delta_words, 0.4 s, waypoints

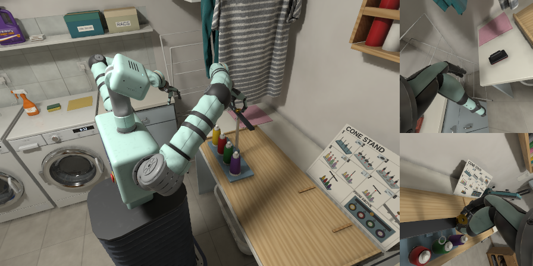R 154 542 890, -1 100 1, 88 1 -48, 19, tips 13 22 104, 20 55 105, 5 53 104. L -194 634 1182, 0 100 0, -63 -1 -77, 81, tips 13 10 103, 18 -89 104, 3 -90 105. Base. Camera 861, -3 60 80, 100 6 0

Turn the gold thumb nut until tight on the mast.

R up 1 cw 6 close 15t502511496i499494498m500495499 L right 1 near 1t500500500 B500500500
